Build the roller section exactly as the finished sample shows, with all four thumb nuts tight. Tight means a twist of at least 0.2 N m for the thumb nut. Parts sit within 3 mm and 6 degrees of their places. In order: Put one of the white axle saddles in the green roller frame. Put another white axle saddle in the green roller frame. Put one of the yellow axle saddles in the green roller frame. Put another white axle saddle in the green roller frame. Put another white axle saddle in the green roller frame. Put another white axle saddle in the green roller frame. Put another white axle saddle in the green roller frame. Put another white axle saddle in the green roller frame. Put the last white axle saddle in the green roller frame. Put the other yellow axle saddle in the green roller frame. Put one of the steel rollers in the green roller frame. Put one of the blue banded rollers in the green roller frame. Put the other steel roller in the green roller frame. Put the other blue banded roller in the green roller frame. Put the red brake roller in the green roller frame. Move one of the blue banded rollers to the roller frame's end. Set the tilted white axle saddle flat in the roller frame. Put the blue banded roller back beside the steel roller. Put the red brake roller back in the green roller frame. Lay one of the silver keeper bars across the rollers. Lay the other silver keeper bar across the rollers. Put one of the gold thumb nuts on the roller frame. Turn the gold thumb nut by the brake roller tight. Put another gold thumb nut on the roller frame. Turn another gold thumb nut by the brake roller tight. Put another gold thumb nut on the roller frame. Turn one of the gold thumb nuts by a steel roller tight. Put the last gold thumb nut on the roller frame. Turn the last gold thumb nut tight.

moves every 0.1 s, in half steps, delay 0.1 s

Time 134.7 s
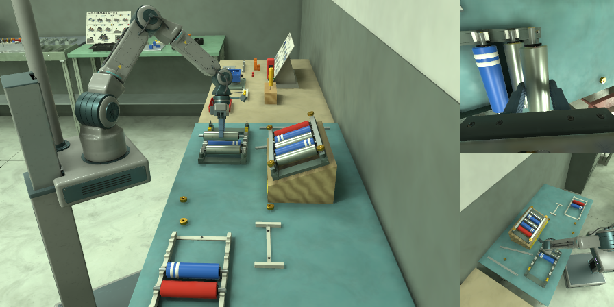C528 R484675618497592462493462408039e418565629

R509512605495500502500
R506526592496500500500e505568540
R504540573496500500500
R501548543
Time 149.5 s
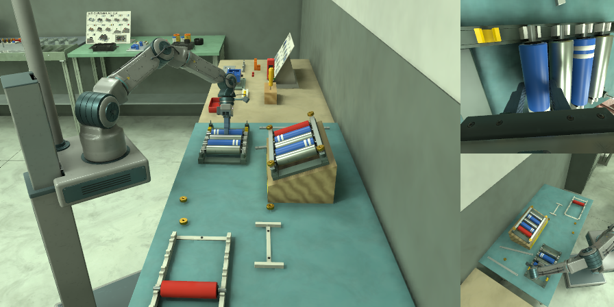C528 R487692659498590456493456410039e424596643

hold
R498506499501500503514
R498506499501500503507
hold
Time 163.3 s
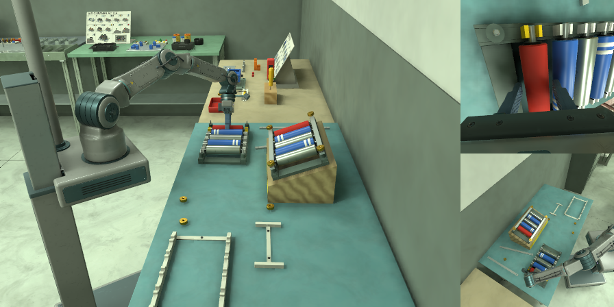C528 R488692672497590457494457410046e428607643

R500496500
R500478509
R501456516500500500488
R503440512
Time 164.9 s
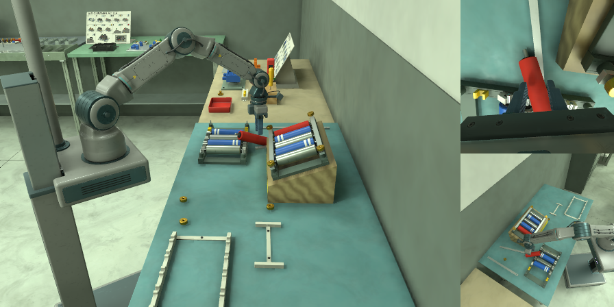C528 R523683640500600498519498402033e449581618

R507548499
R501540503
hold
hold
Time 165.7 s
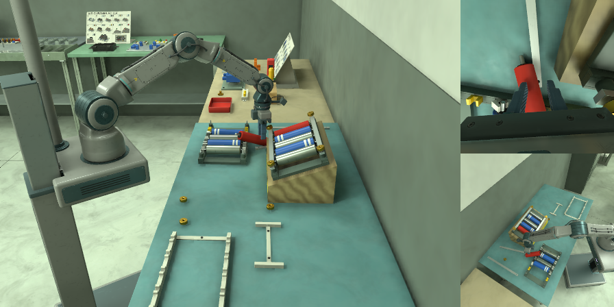C528 R525686639499600502520502402033e453584615

R502504501
R499496502
R498486504
R498474504
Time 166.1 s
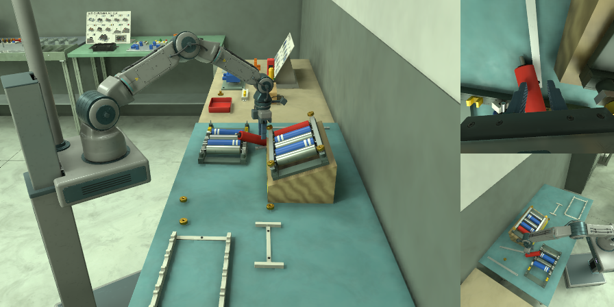C528 R525686639500600500520500402033e453584615

R495468502498500499517
R480466510494502499500
R463468522486506497500
R446478534477510498500e443498557
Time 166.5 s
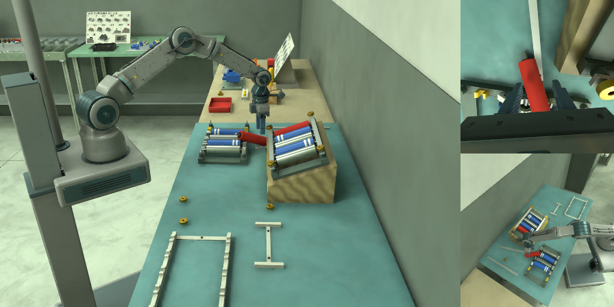C528 R522679641501600497519497402050e450580616

R434490539470512499500
R429498541465512499500
R429498541465512499500
R431500542467512499500
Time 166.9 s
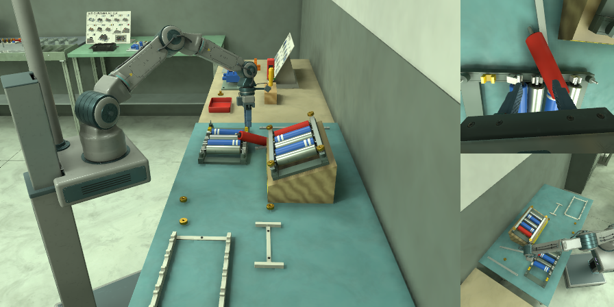C528 R508677649501597475510475404050e437582629

R432502543467512499500
R432506543468512502500
R433512541472512502500
R453524528479508501500
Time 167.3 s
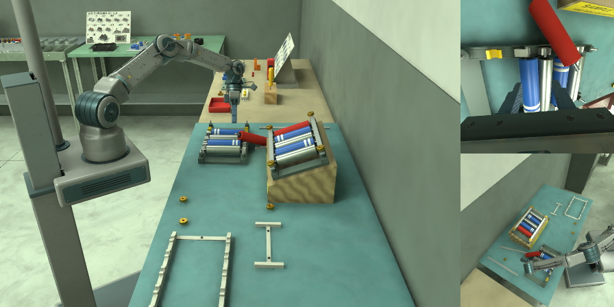C528 R494677658497588453502453412050e429591639

R473530514488504503500
R489522504495502502500
hold
hold
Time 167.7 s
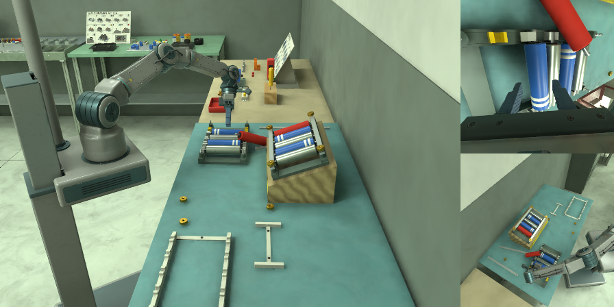C528 R488682661495584446500446416050e427600643

hold
R501516489
R499530479
R496534476
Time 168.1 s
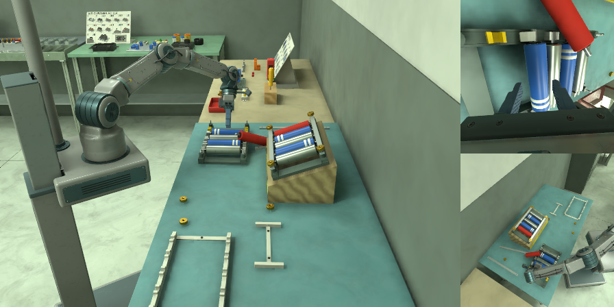C528 R488684660495584446500446416050e427600643

R497532479
R497524483
R499514488
hold
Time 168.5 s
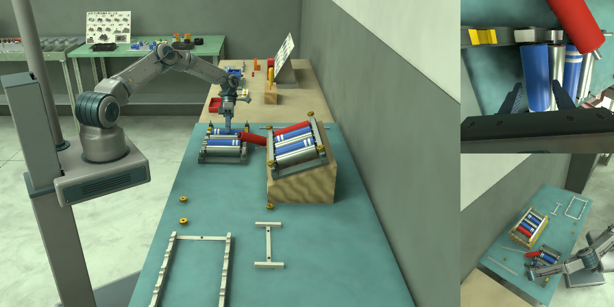C528 R488690656495584446500446416050e426601643

hold
R500500500500500500480
hold
hold
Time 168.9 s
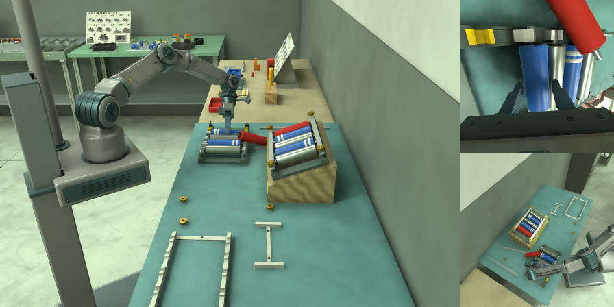C528 R488690655495584446500446416039e426600643

R500500500
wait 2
R500496500500502500500
R501492498500504500500
R499486497500506500500
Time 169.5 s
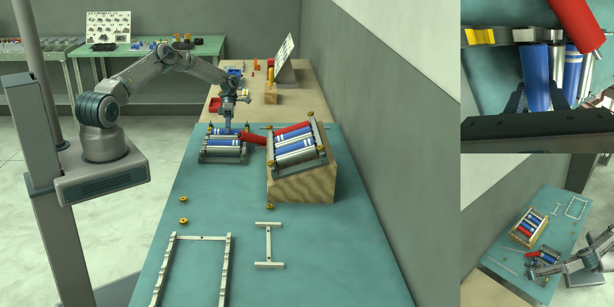C528 R488690655495584446499446416039e426601643

R499484497501506498500
R496482498501504498500
R496478500502502496500
R495478506502502496500
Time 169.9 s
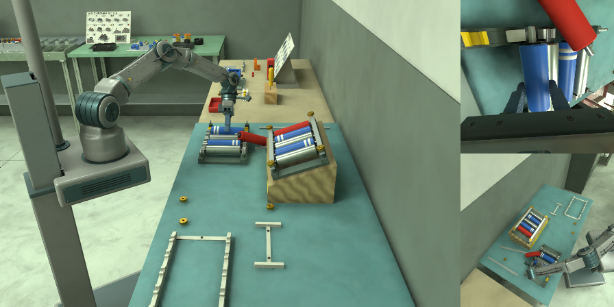C528 R487687655494585447496447416039e426598642

R497478516504500495500
R501484534506500496500
R502492550510500498500
R503502557510500498500
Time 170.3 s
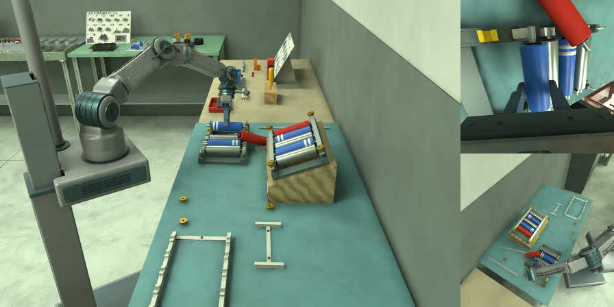C528 R487683660496587450494450414039e424595643

R504506555510500498500
R501512543509500500500
R503516526
R504512511503500499500
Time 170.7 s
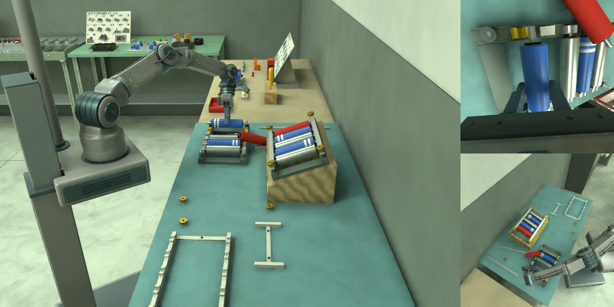C528 R487685671496590456493456411039e427601643

R501504503
hold
hold
R500510500
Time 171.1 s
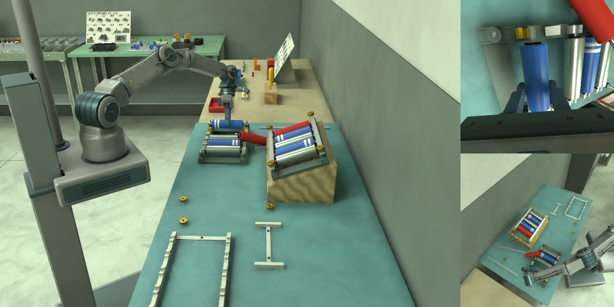C528 R488686672497590457493457410039e428602643

R498518499
R498522499
R500518500
R502514501
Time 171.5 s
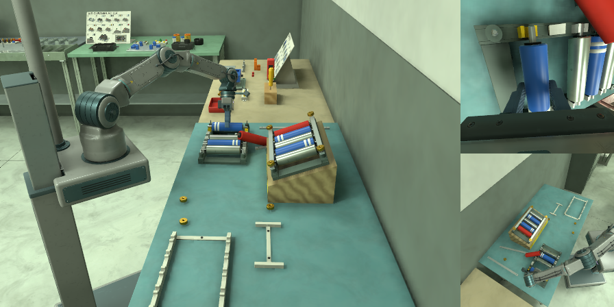C528 R487690672497590456493456410039e428604643

R502510501
hold
R498502499
R498504499
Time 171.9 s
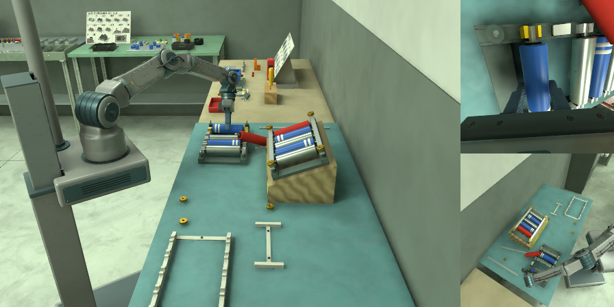C528 R488692672497590457493456410039e429606643

R500506500
hold
R500502500
hold
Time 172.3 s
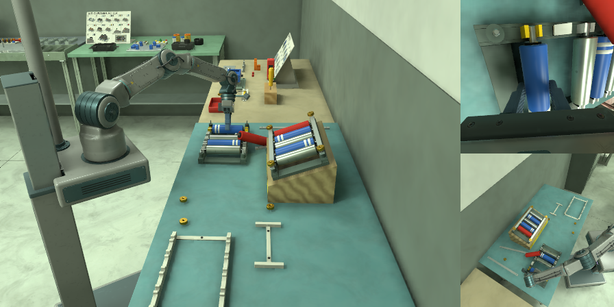C528 R488692672497590456493456410039e428607643

hold
R500502500499500502515
R500502500499500502511
hold
hold
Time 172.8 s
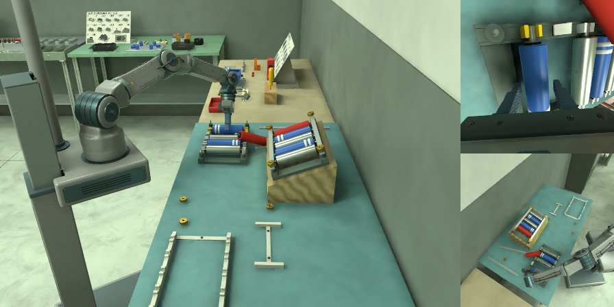C528 R488692672497590456493456410050e429607643

R500490504
R500470513
R501448516
R502436510502498501500
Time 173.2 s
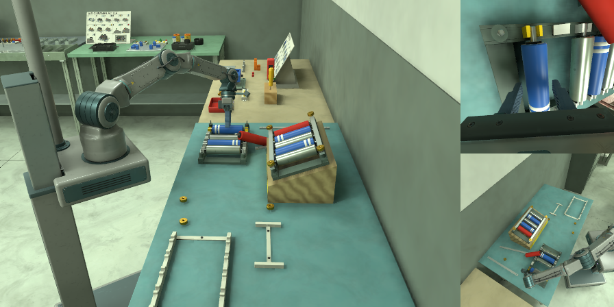C528 R488688674497590456493456410050e429607643

R512446493506482496500e472444502
R530472470512456490500
R540492459518436486482
R539498461522428486500
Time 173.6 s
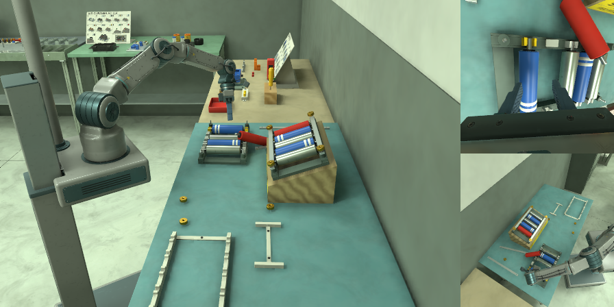C528 R492680671509592463511462408050e424595643

R536498467525426490500
R530498470526426493500
R528500474527428495500
R525500476525428499500
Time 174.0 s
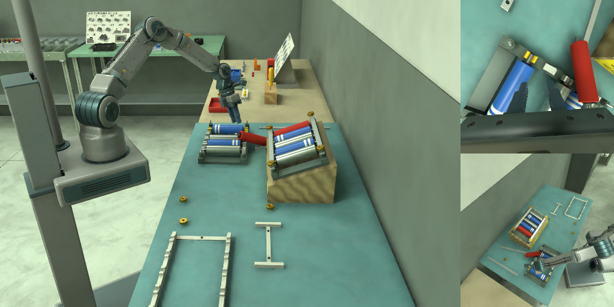C528 R499680664529595491556476421032e420574635

R525500476525430503500
R524500474524430505500e601464380
R523500471523432507500e603486376
R520502472522436511500e605508371
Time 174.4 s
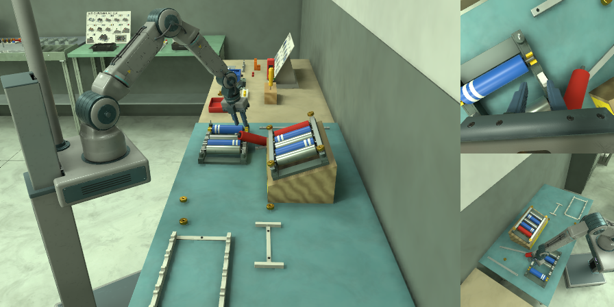C528 R504680658523595522589488457032e437562613

R519506474519444511500e596524385
R516514477514458511500e572534417
R509516486510474507500e546530451
Re522518477
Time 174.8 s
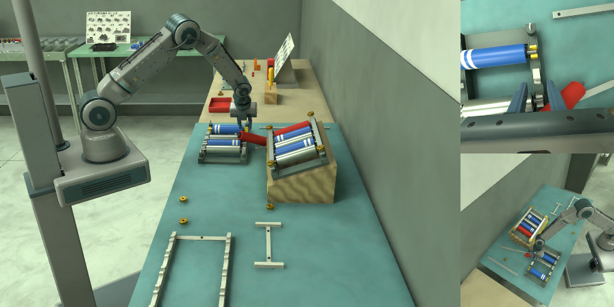C528 R508682653505592538600498491032e456566590

R500502500502498501500
hold
hold
R502516505501500503500
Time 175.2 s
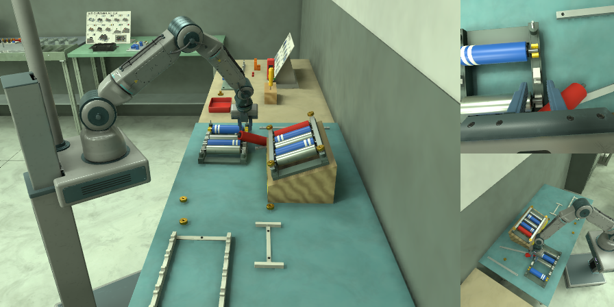C528 R508683653504592540600499493032e458568587

R501532512
R502538514502500501500
R503532512
R501522507
